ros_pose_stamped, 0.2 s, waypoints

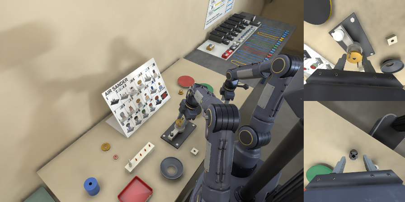R 290 -442 61, 0 0 -100, -57 82 0, 55. L 401 -120 102, 18 23 -96, -79 61 -1, 49. Base. Camera 89 508 969, 44 -54 -72, -77 -63 -1
right_pose: {position: {x: 0.2904, y: -0.4424, z: 0.0613}, orientation: {x: 0.299, y: -0.954, z: -0.002, w: 0.000}}
right_gripper: {position: 0.0547}
left_pose: {position: {x: 0.4015, y: -0.1196, z: 0.1019}, orientation: {x: -0.436, y: 0.888, z: 0.062, w: 0.133}}
left_gripper: {position: 0.0491}
base: {forward: 0.0000, left: 0.0000, turn_left: 0.000}

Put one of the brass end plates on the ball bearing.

right_pose: {position: {x: 0.2903, y: -0.4423, z: 0.0613}, orientation: {x: 0.300, y: -0.954, z: -0.003, w: 0.000}}
right_gripper: {position: 0.0545}
left_pose: {position: {x: 0.4011, y: -0.1202, z: 0.0972}, orientation: {x: -0.434, y: 0.888, z: 0.066, w: 0.135}}
left_gripper: {position: 0.0376}
base: {forward: 0.0002, left: 0.0004, turn_left: 0.000}
